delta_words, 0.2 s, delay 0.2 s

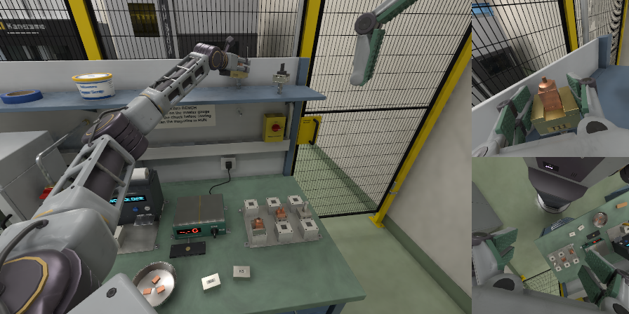R 179 42 182, 0 100 0, -79 0 61, 112. L 13 117 946, 47 22 86, 88 0 -48, 69. Camera 753, 0 52 85, 100 0 0

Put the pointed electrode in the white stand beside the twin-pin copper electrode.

R away 1 tipaway 0 L up 14 near 3 tipaway 0 close 10
